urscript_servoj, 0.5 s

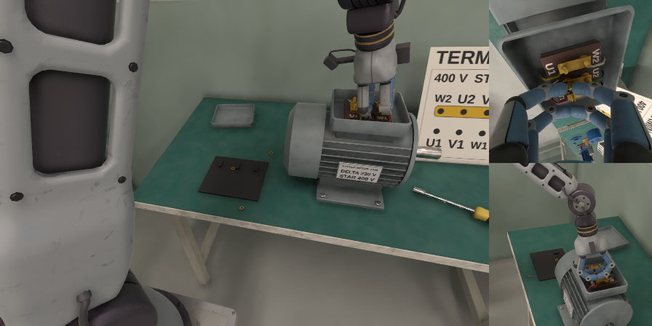R joints 31 20 102 -16 42 -9, 803 -346 231, 16 -31 -94, 96 -16 22, 5, tips 18 -11 131, 18 10 131, -18 7 130, -18 -6 130. Torso joints 305. Base. Camera 275 -215 535, 70 23 -68, 25 -96 -7
servoj([0.5395, 0.3500, 1.7747, -0.2724, 0.7286, -0.1654])
rq_move(246)
set_thumb([0.018, -0.011, 0.131])
set_index([0.018, 0.010, 0.131])
set_middle([-0.018, 0.007, 0.130])
set_ring([-0.018, -0.006, 0.130])
set_torso([0.305])
set_base([0.000, 0.000, 0.0000])

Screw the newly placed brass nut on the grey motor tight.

servoj([0.4979, 0.3840, 1.7192, -0.3735, 0.8681, 0.2821])
rq_move(255)
set_thumb([0.018, -0.007, 0.129])
set_index([0.018, 0.005, 0.128])
set_middle([-0.018, 0.003, 0.128])
set_ring([-0.018, -0.003, 0.128])
